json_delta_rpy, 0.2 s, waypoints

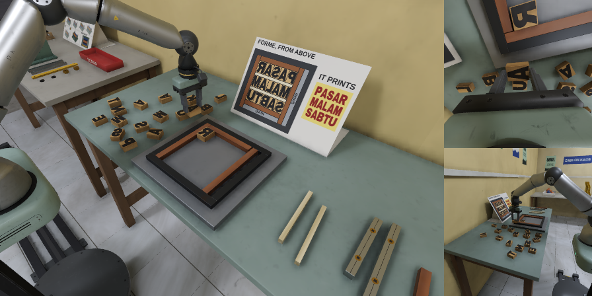R 635 -106 89, 0 0 -100, -99 14 0, 49. Base. Camera 113 -730 587, 55 51 -66, 67 -74 -1

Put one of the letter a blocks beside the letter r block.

{"arm": {"position": {"x": -12.5, "y": -47.1, "z": -0.6}, "rotation": {"roll": 0.1, "pitch": 0.0, "yaw": 2.5}, "grip": 0.34}, "base": {"forward": 0.0, "left": -0.2, "turn_left": 0.0}}
